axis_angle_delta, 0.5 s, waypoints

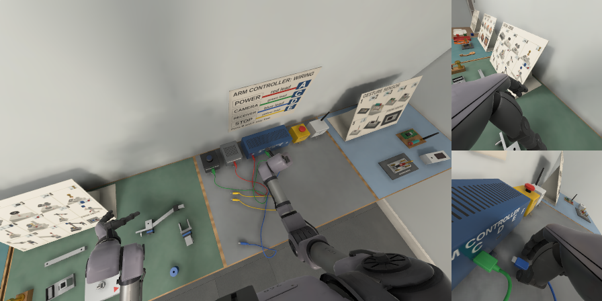R 433 -412 818, 17 5 -98, 13 -99 -2, 28, tips 15 25 125, 22 68 125, 5 68 125, -11 40 66, -27 38 59. L 368 370 993, 54 -29 -79, -28 -95 15, 96, tips 15 12 123, 26 -105 124, 5 -106 125, -16 -106 122, -40 -102 103. Base. Head -18 65. Camera 218 -19 1656, 40 -13 -91, -31 -95 0

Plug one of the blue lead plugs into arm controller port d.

right position: 0.1 0.1 -0.5; rotation: 0.78 0.38 0.50 0.7; gripper: 2.6; thumb: 0.0 0.4 0.0; index: 0.0 -0.2 0.0; middle: 0.0 0.1 0.1; ring: 0.0 0.0 -0.1; little: 0.0 0.0 0.0
left position: 0.0 0.0 0.0; thumb: 0.0 0.0 0.0
base: 0.0 0.0 0.0
